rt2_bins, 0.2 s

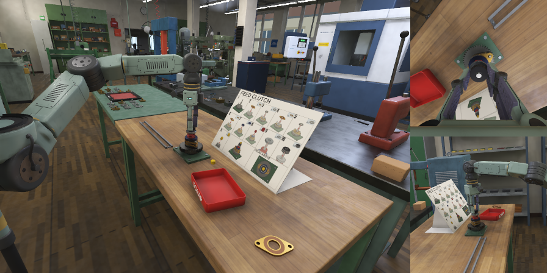R 770 173 1001, 0 0 -100, 59 81 0, 34. Base. Camera 406 -575 1304, 46 80 -39, 87 -49 4

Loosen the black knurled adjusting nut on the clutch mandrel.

0 128 128 128 128 128 73 151 128 128 128
